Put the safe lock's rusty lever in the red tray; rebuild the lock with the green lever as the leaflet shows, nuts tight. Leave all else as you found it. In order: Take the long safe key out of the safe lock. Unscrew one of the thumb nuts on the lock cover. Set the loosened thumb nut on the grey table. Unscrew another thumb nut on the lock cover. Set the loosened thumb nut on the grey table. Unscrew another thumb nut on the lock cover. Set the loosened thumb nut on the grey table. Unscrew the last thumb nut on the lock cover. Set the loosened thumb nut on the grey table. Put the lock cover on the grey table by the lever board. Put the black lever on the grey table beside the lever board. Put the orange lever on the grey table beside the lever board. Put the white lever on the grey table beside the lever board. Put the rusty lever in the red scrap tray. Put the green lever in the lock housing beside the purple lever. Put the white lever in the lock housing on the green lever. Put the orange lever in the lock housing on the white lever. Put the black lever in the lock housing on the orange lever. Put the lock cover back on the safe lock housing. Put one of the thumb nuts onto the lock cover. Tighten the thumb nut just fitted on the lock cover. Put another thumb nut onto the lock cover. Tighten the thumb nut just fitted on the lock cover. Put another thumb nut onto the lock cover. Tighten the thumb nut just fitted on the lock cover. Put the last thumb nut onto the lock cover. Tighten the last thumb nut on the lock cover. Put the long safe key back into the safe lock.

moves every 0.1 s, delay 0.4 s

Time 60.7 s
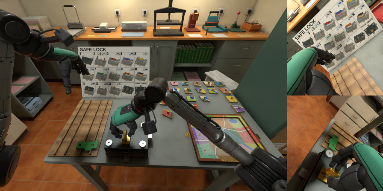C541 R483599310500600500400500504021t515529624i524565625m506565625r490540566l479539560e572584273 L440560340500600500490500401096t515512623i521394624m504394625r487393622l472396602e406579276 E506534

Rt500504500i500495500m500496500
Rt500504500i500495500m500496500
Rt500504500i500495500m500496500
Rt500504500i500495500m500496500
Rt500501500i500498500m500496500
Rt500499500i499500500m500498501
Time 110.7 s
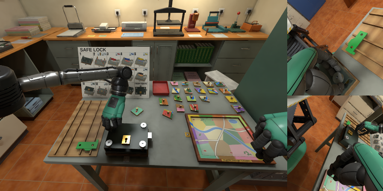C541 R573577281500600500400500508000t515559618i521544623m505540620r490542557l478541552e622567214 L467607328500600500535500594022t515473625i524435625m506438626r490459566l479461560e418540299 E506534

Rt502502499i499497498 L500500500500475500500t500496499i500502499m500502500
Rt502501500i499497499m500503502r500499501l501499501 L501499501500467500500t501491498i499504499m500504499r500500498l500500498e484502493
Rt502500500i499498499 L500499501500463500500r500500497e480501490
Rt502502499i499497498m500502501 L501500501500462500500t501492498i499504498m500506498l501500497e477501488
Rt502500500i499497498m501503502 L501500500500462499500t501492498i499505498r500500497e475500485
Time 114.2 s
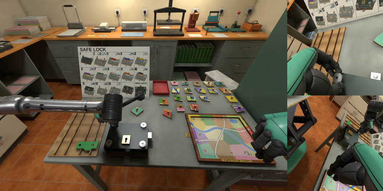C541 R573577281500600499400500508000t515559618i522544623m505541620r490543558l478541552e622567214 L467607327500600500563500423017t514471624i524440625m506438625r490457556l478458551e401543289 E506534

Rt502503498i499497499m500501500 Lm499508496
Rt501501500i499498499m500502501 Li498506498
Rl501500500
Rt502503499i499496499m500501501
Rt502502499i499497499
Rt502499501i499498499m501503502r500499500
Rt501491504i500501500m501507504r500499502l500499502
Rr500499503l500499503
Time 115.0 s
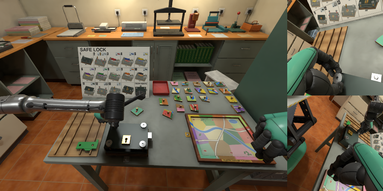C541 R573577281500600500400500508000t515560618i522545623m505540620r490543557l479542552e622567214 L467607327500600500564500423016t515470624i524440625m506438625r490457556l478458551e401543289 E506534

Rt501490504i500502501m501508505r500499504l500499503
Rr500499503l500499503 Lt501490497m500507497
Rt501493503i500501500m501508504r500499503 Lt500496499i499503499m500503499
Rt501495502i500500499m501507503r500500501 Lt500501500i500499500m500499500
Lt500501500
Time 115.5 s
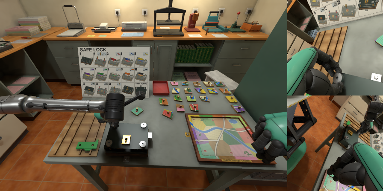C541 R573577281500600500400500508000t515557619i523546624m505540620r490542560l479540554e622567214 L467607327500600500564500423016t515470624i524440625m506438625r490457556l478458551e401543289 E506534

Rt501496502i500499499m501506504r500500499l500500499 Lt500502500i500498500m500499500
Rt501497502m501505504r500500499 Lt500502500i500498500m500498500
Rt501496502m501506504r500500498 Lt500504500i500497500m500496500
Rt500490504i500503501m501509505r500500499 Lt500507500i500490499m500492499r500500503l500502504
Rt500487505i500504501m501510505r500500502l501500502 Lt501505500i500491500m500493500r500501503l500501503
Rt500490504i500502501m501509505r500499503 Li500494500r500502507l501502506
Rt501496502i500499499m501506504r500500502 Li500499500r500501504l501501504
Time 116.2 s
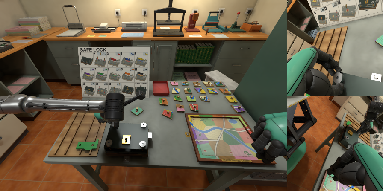C541 R573577281500600500400500508000t515557620i523546624m505540620r490541561l478540555e622567214 L467607327500600500564500423024t514474624i524436626m506434626r490457556l478458551e401543289 E506534

Rt501497501m501506503r500500499l500500499 L500501500500505500500t500501500i500499500m500499500r500500504l500500503
Rt501498501i499499499m501505503 L500502500500513500500r500500502l500500502
Rt501501499i499498499m500504502r500501498l500500498 L499502500500528499500r500500502
Rt501503499i499497499m500502502r500501498l500501498 L499500499499543499500r500500502
Rt501503499r500501497 L499499499500551500500l500500501e464490463
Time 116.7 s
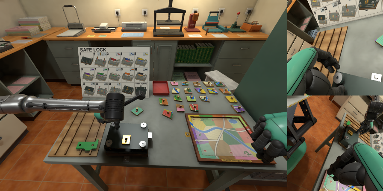C541 R573577281500600500400500508000t515557620i523545623m505541620r490541563l479540557e622567214 L467607327500600500562500421036t515479624i524428625m506428625r490459563l479461557e401543289 E506534

Rt502503498m500502501l500501498 L499499499501553500500r500501501e467490461
Rt501498501i499500500m501504503 L500499500500552499500r500501501e473493464
Ri499499499m501504502 L500499500500550499500e481493471
Rt501501500i499498499m500503502 L500499501500546499500e489492482
Rt501499500i500499499m500504502 L500499500500542499500
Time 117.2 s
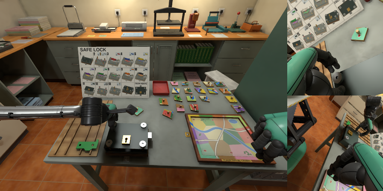C541 R573576281500600500400500508000t515558619i523545624m505541620r490542559l479541554e622567214 L466607328499600499492499400037t515479624i524427625m506427625r490459565l478461559e386539275 E506534

Rt501500499i500498499m500503502 L500500500500539498500
Rt502502499i499497499m500502502 L499500501500538498500
Rt502507496i498495498m500500501r500500499 L500499501500538499500
Rt502506497i499496498r500501498l500500499 L500499500500539499500
Rt502502499i499498499m500503501r500501499 L501499500500543499500
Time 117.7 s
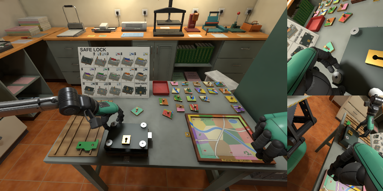C541 R573577281500600500400500508000t515558619i522544623m505540620r490542559l479541553e622567214 L467607328499600499422499437037t515479624i524427625m506427625r490460566l478461559e381537267 E506534

Rt502501500 L501499500500549500500e520503529
Rt502503499i499498499m500502501 L501499500500553500500e527503534
Rt502505498i499496498m500501501 L500500501499554500500e532504535
Rt502504498 L500499501499554500500e536503535
Rt502502499i499497499m500502502 L500501500500554500500e538503533
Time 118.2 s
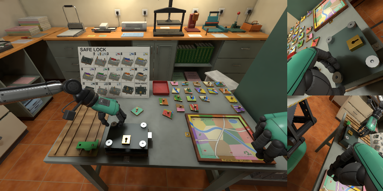C541 R573576281500600500400500508000t515558618i522544623m505540619r490543558l479541552e622567214 L467607328499600501400499509037t515479624i524427625m506427625r490460566l478461559e387538275 E506534

Rm500502501 L500500500500554501500e539501529
Rt502501499i499498499 L500500500500554501500e540495526
Rt502500500m501503502 L500500500500554501500e538493522
Rt502502499i499497499m500502502 L499500500501553502500t500499500i500502500m501502500e533494517
Rt502505498i499496498m500501501 L499499500501543502500t500498500e523496511
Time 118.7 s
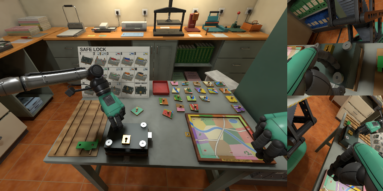C541 R573576281500600500400500508000t515559619i522545623m505540620r490543558l479541552e622567214 L467607328501600501452500588037t515479624i524427625m506427625r490460566l478461559e404539292 E506534

Rt502502499i500498499m500503502 L499499500500529502500t500493499i499504499m500503499r500500498l501500499e515497506
Rt502501500 L499500500500515501500t500498500i500501500m500501500r500499500l501500500
Rt502501499 Lt500497500i500502500m500502500
Rt502502499 Lt500502501i500499501m500500501r500500501l500500501
Lt500501500i500501500m500501500
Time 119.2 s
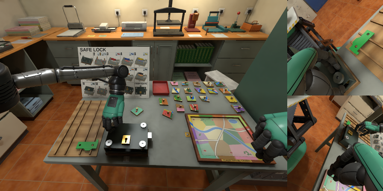C541 R573577281500600500400500508000t515559619i522544623m505540620r490543558l479541552e622567214 L467607327501600500531500595033t515477624i524429625m507429625r490460566l479461559e418537299 E506534

Rt502503499i499497499m500501501 Lt500496500i500505500m500505500
Li500506500
Rt501501499i499498499m500502501 Li500505500m500505500
Rt501498501i499499499m501504502r500499500l500500501 Lt500496500i500506500m500505500
Rt501499500i499498499m501503502r500499501 Lt500501500i500506500m500505500
Rt502503498i499497498m500501501 Li500506500m500506500
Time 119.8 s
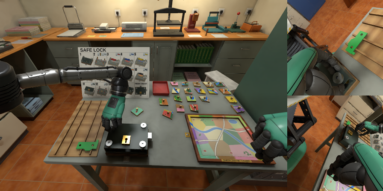C541 R573577281500600500400500508000t515559619i523545623m505540620r490543558l479541552e622567214 L467608328501600500535500594024t515473624i524434626m506434625r490460566l479461560e419537300 E506534

Rt501502499i499497499m500502501r499500500 Lt500496499i499502499m500502499
Rt501504498m500502501r500501499 L500500501t501489498i499503498m500503498r500500498l500500498
Rt502506497i498496498m500501500l500500499 Lt501484496i499504498m499504497r500500497
Rt502504498i499496498m500501501 Lt501486496i499506498m499506497r500500497l501500497
Rt502504498i499496498 L500500500500494500500i499507498m499507497r500500497
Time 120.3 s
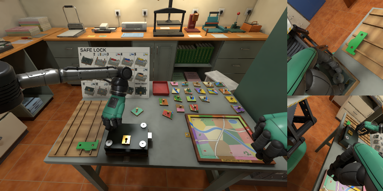C541 R573577281500600500400500508000t515558618i522544623m505540620r490542559l478541553e622567214 L467607328501600500535500594019t515473624i524439626m507439626r490460566l479461560e419537300 E506534

Rt502505497i499496498m500500501 L500499499500486500500r500500497l501500498
Rt502504498i498497499m500501501r500500499 L500499499500476500500r500500497l500500498
L500499500500467500500t500492498i499505499m500506498r500500497l500500498e485502493
Rt502503499i499497499 L501499500500463500500t501492498l500500498e480500491
Rt502502499m500502501 L500500500500462500500t501491498r500499497l500499498e477501489
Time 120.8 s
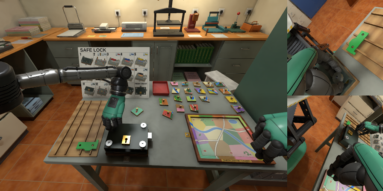C541 R573577281500600500400500508000t515559618i522544623m505540620r490543558l478541552e622567214 L467608328500600500526500597017t515470624i524439625m506438625r490460562l480461556e418538299 E506534

Rt502501499i499497498r499500500 L500500500500462500500t501492498l500499498e474502486
Rt502500500m500503502r500500501 L500499500500462499500t501490498i499505498e473500483
Rt502504498i499496498m500501501r500500501 L500500500500462499500t501491498m500505498r499499499l500499499e472500481
Rt503508496i499495498m500499500r500500499 L500500500500462500500i499504498l500499499e473500479
Rt503507497m501500500 L500500500500462500500i499504499r500499499e473499477
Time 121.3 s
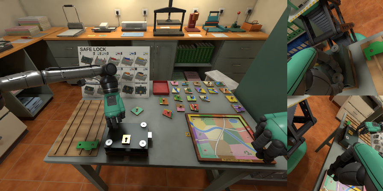C541 R573576281500600500400500508000t515559618i522544623m505540620r490542557l478541552e622567214 L467607328499600500462500592017t515471624i524439626m506438625r490459558l479460553e407538294 E506534

Rt502503499i499497499m500501501 L500499501501462499500r500499499e474497476
Rt501496502i499500500m500504502r500500501 L500500500501462499500e475497475
Rt499491504i500502501m500507504r500500502l501500501 L500499500500462500500
Rt501496502i499499500m501504503r500499502l501500502 L500499501500462500500r500499499
Rt501499501i499497499m500503502 L499500501500462500500
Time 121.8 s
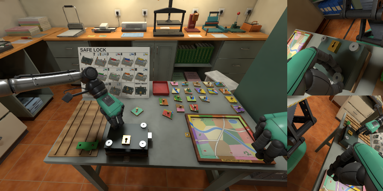C541 R573577281500600500400500508000t517560618i523544623m505540620r490542557l478541552e622567214 L467607328499600500415500552017t515471624i524439625m506438625r490458556l478459551e396538286 E506534

Rt501496502i499498499m501505503 L499501501500462500500
Rt500492503i500500499m501507503r500500501l500499501 L499501501500462500500t501490497i499506498
Rt501494503m501506503 L499501500500462500500t501489497m500507497
Rt501498501i499498499m500504502 L499501500500463500500t501488497i499507498
Rt501504498i498496498m500501501l500500499 L500500500500463500500
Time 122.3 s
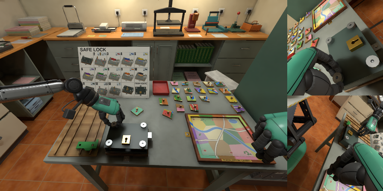C541 R573577281500600500400500508000t515559619i523546624m505540620r490541559l479541554e622567214 L467607328499600500402499479017t515470624i524439626m506438625r490457556l478458551e384536271 E506534

Rt501502499i499496499m500502501r500500499l500501499 L500500500500462500500
Rm500501501r500501498l500501499 L500500500500461500500
Rt502501500i499497499m500502502l500501499 L500500500500461500500
Rt501498501i499498499m501504502 L500500500501462501500
Rt501496502i499499500m501504503r500499500 L499500500500462501500
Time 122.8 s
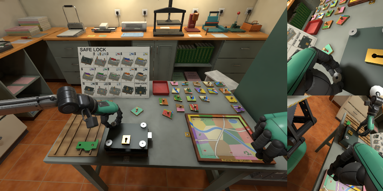C541 R573577281500600500400500508000t515559618i522545623m505541620r490541560l479540554e622567214 L467607328500600499437499422016t515470624i524440625m507438625r490457556l478458551e381536267 E506534

Rt501495502m501505503r500499501l501499501 L499500500500461500500e520502527
Rt500495502i499499499 L499500500500461500500e524501530
Rt500491504i499500500m501507504r500500502l500499502 L500500500500462501500e528503531
Rr500500502 L500500500499462501500i498506498e530503530
Rt501494503m501507504r500500502l500500502 L500499500499467501500e527499524
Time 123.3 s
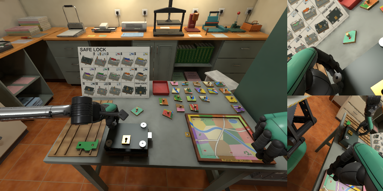C541 R573577281500600500400500508000t516559619i523547625m505541620r490542559l478541553e622567214 L466607328501600500502500400016t515470624i524440625m507438625r490457556l478458551e387539276 E506534

Rt501493502i500499499 L500498499500475501500e521500517
Rt501493503i500499499 L500497499500485500500t501491498i499504499m499505499
Rt501495502m501506503 Lm499506498
Ri499499499l500500499 Lt502489497i499506498
Rt501494503m501507504 Lt502488497m500507497
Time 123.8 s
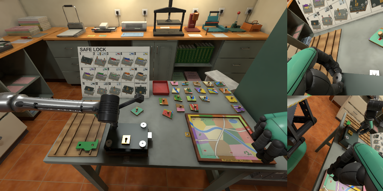C541 R573577281500600500400500508000t515558619i523547625m505540620r490541561l479540556e622567214 L467607327500600500559500420017t515470624i524440625m507438625r490457556l478458551e401539289 E506534

Rt501496502m501506504 Li499507498
Rt501497501i499498498m501506503r500500499
Lt501488497
Rt501498501m501505503
Rt502501500i499497498m500504503r500500499l500500499
hold
Rt502500501i499498499m501505503r500500499
Rt502499501
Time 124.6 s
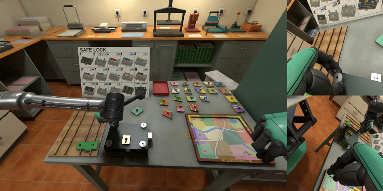C541 R573577281500600500400500508000t515557619i523546624m505540619r490541561l478540555e622567214 L467607327501600500563499423017t516470624i524439626m506438626r490457556l478458551e402540290 E506534

Rt502498501
Rt501496502i500499499m501506504
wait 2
Rt501492503i500501500m501508504r500500501l501500501
Rt501491504i500502501m501509505r500500502l501500502
Rt501492503i500501500m501508504r500499503l501500503
Rt501497502i499499499m501506504l500500501
Rt501497501m501506503r499500500 Lt500488497
Rt501496502m501506504r500501498l500500499
Ri500499499
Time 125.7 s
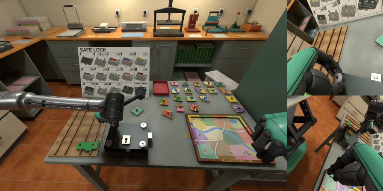C541 R573577281500600500400500508000t515556620i523547625m505540620r490541561l479540555e622567214 L467607327501600500563499423017t516470624i524439626m506438626r490457556l478458551e402540290 E506534

Rt501498501i500498499m501506503l500500499
Rt501496502i500500499m501507504
Rt501492503i500502500m501508504r500500501
Rm501508505l500500501
Rt501494502i500500499m501507504r500499502
Rt501498501i499499499m501506504r500499500
Rr500500499
Rl500500499
Rt501499501i499498499m501505503r500501499
hold
Ri500499499m501506503r500500499
Rt501497501m501506504 Lt500494499i499503499m500504499
Rt501496502i500500499m501507504 Lt500499500i500501500m500501500
Rt501494503i500501500r500500501 Lt500501500i500499500m500499500
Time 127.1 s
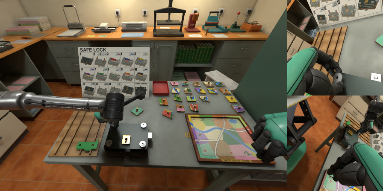C541 R573577281500600500400500508000t515556620i523546624m505540619r490541560l478540555e622567214 L467607327501600500563499423018t515471625i524439626m506437626r490457556l478458551e402540290 E506534

Rl501500501 Lt500501500i500498500m500498500
Rm501508505 Lt500502499i500498499m500498499
Rt501493503i500501500r500500501 Lt500503500i500497500m500497500
Rr500500502l500500501 Lt500507500i500491500m500493500r500501504l500500502
Rt501492503 Lt500506500m500493500r500501503l500501503
Rl500500501 Lr500502506l501502506
Rt501493503 Lr500501504
Rt501494502 L500500500l500500503
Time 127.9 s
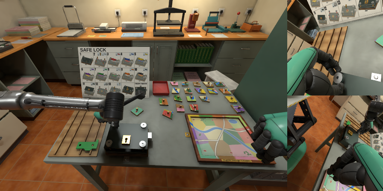C541 R573577281500600500400500508000t515556620i523547624m505540620r490541562l479540556e622567214 L467606327501600500563499423027t515475625i524433626m506432626r490457556l478458552e402539290 E506534

Lr500500502l500500502
L500501500500504500500t500501500i500499500m500499500r500500502l500500502
Rt501497502i500500499m501507504r500500499 L500501500500511500500r500500502
Rm501506504l500500499 L499501500500524500500r500500502
Rt501496502m501507504r500500498 L499500500500540500500
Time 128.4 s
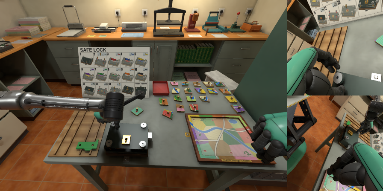C541 R573577281500600500400500508000t515555620i523546624m505540620r490541563l479540557e622567214 L467607327501600500563499423036t515479624i524428626m506428626r490459563l479460558e402539290 E506534

Rt501491503i500503500m501509505r499500500 L499500499500550500500r500501501e464492464
Rt500489504i500503501m501510505r500499501l500500501 L499500499500553499500e465493460
Rt501493503i500501500m501508505r500499502 L500499499501552499500e471496462
Rt501499501i499498499m501506504r500500501 L500499499501550499500e479496469
Rr500501499l500500499 L500499500500547499500e487493479
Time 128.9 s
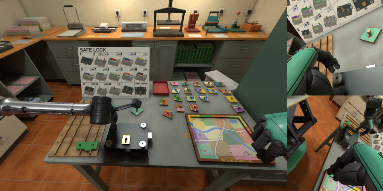C541 R573577281500600500400500508000t515555620i523546624m505540620r490541562l479540556e622567214 L466607328499600499515499401038t515480624i524427626m506427626r490459565l479460559e391538280 E506534

Rt501495502i500501500m501507504r500501498 L499499500500542499500e493494488
Rt501494502m501508504r500500499 L499499501500539499500
L500500501500537499500
Rt501497501i500500499m501507504 L500499501500537499500
Rt501500501i499498499m501505504r500500499 L500499501500537499500
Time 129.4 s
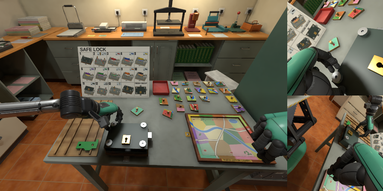C541 R573576281500600500400500508000t515555620i523546624m505540620r490541562l478540556e622567214 L466607328499600499434499425038t515480624i524427626m506427626r490460566l479460559e381534267 E506534

Rl501500499 L500499501500540499500e510511516
Rt501497501i500500499m501507504 L501500500499546499500
Rt501491503i501503501m501509505r500500501l501500500 L501500500499552499500
Rr500500502l500500502 L501499501500554499500
Rt501495502i500501500m501507504 L501499501500554500500e534503534
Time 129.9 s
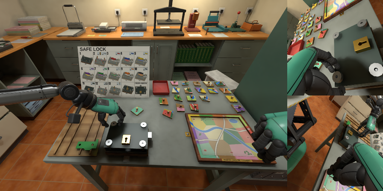C541 R573576281500600500400500508000t515555620i523546624m505540620r490541561l479540556e622567214 L466607328499600500401499484038t515480624i524427626m506427626r490460566l479460559e384535271 E506534

Rt501497501i499499499r499500500l500500501 L501500500500554501500e538500533
Rr500500499l500500499 L500499500500554501500e539499530
L499500500500554501500e538498527
Rt501500500i499499499m501506503r500500498l500500498 L500500501501554501500e537494523
Rt502501500i499498499m501505503r500501498 L500500501501554501500e534493518
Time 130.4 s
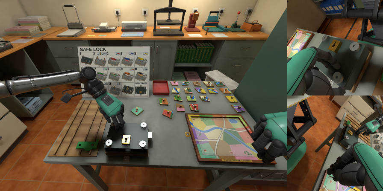C541 R573577281500600500400500508000t515555620i523546624m505540619r490541563l479540557e622567214 L467607328501600500430500572038t515480624i524427626m506427626r490460566l479460559e399540288 E506534

Rt502502499 L499499501501547502500t500498500i499502500m500502500l500501500e528493513
Rt502503499i499497498r500501499l500501499 L499500500500534502500t500494499i499504499m500504499r500500499
Rt502502499i499498498r500500499 L499499500500521502500t500499500i500502500m500501500r500500501
Lt500495499i500503499m500503499r500499500
Lt500501500i501500500m500501500r500500501
